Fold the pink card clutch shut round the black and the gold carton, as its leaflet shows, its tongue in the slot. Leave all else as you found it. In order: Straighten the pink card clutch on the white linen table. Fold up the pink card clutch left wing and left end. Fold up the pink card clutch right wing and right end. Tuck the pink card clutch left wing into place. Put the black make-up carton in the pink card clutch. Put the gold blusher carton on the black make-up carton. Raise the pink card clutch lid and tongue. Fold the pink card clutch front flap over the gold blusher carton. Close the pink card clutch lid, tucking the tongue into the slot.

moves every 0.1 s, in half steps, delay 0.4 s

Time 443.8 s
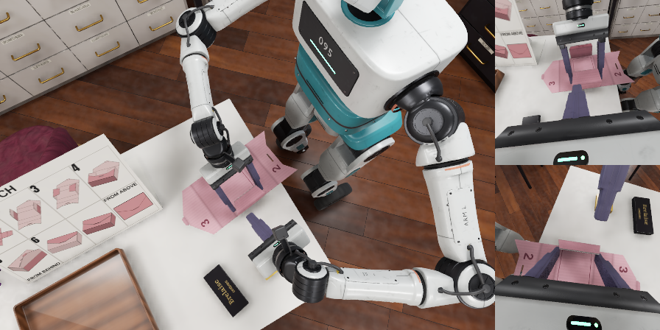C573 R489727296531586460421500438088e458674397 L492713275458573554579500562000e595670242

R437484580499500498500 L471498431487498491540
R435498584 L471508431487498491529
R435500584499498498500 L472520433487498491500
R434500582499498498500 L474536441489498493500
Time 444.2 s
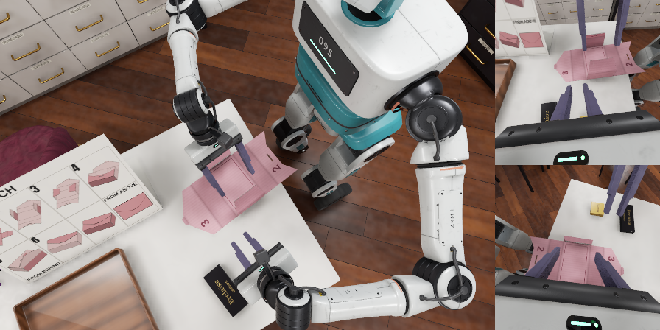C573 R483712304531586459421500439088e454668405 L486712262461578549578499563038e586671242

R435500584501500497500 L479548447489498493500
R436502583501500497500 L483554459490498492500
R439502576499500498500 L487552468491498494500
R451502561 L490542476493500497500
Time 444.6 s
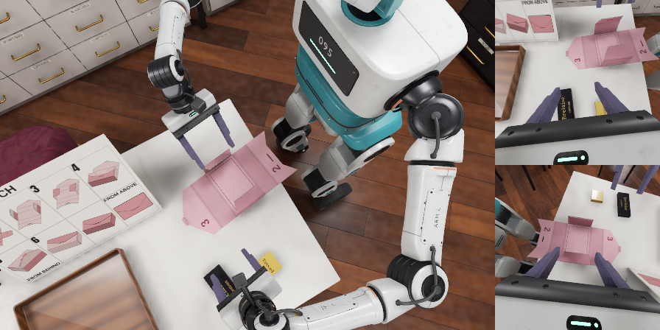C573 R467709324532585458421499438088e452668428 L479714245466585541577500563085e570669243

R465500546 L494530483
R482500523 L496518490
R493500507
hold
